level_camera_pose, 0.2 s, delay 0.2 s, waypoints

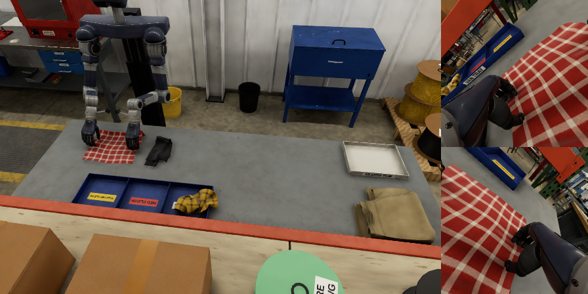R -760 1168 1257, 0 100 -1, -14 -1 -99, 44, tips 15 18 124, 21 76 126, 4 78 125, -12 76 121, -27 78 109. L -530 1168 1222, 0 100 -1, 13 1 99, 43, tips 15 -18 124, 21 -76 125, 4 -77 125, -13 -76 122, -28 -78 110. Base. Camera 1183, -1 70 71, 100 2 0
R310792564500600499486499401044t500500500i500500500m500500500r500500500l500500500 L367792556500600499513501599043t500500500i500500500m500500500r500500500l500500500 B500500500

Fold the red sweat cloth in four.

R310793564499600498486498401033t500504500i500496500m500495500r500496500l500496500 L367793555500600498513502599010t501484497i500510499m500508498r500507500l500506499 B500499500
